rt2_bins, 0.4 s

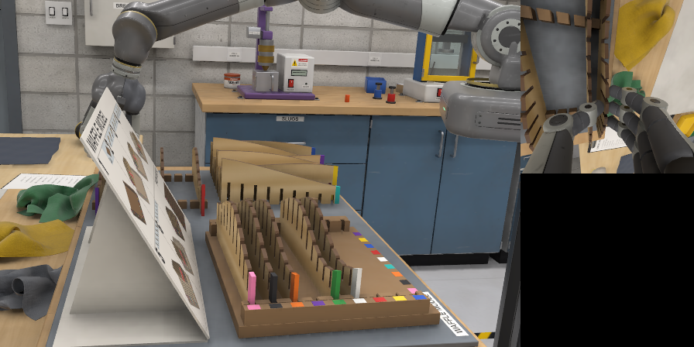R 881 141 106, 30 -2 -95, 88 40 27, 4, tips 0 -17 176, 30 10 179, 0 10 179, -30 10 179. Base. Camera 275 1353 428, 19 -94 -27, -98 -21 5

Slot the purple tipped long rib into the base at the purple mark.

0 128 128 132 128 128 128 255 128 150 115 128 117 122 128 117 122 128 116 122 128 128 128
